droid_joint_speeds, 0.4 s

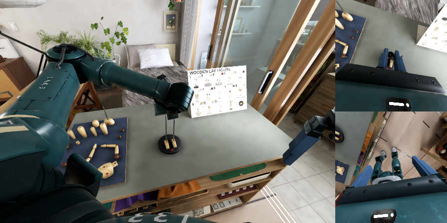R joints 95 37 -60 121 -68 115 -90, 326 -133 363, 0 0 -100, 0 -100 0, 110. L joints 103 48 -108 126 -125 103 122, 459 267 243, 49 50 -72, 72 -70 1, 17. Torso joints 489. Base. Head 31 38. Camera 103 45 569, 67 41 -62, 52 -86 0

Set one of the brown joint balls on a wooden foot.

[0.00, 0.00, 0.00, 0.00, 0.00, 0.00, 0.00, 0.00, -0.02, 0.02, -0.02, -0.04, -0.04, -0.04, -0.04, 0.89, 0.000, 0.000, 0.000, 0.000, 0.00, 0.00]
